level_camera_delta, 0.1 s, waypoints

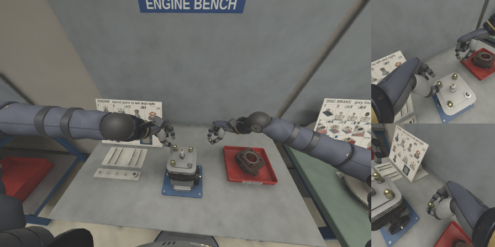R 120 470 353, -38 91 -17, -39 1 92, 6, tips 15 31 125, 16 60 126, 6 44 67, -10 42 59, -21 40 54. L -55 397 293, 40 91 -8, -19 0 -98, 13, tips 15 -27 125, 15 -67 126, 7 -43 74, -10 -40 66, -22 -39 60. Base. Head 5 46. Camera 709, 0 72 70, 100 0 0

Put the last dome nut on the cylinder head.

R472481466492499518494t501507498i501494498m500500500r500500500l500500500 L500500499500498500501t500500500i500501500m500500500r500500500l500500500 B500500500 E500497
